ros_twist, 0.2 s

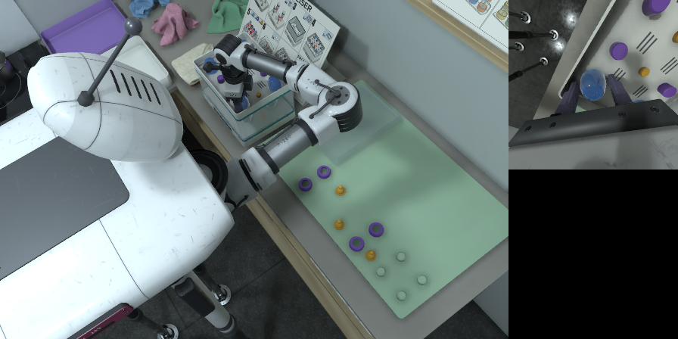R 510 330 173, 0 1 -100, 69 73 1, 53. Base. Camera 175 -487 1261, 19 47 -86, 83 -55 -12

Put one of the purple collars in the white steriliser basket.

twist: {linear: {x: 0.000, y: 0.000, z: 0.030}, angular: {x: 0.00, y: 0.00, z: 0.00}}
gripper: {position: 0.059}
cmd_vel: {linear: {x: 0.000, y: 0.000}, angular: {z: 0.00}}
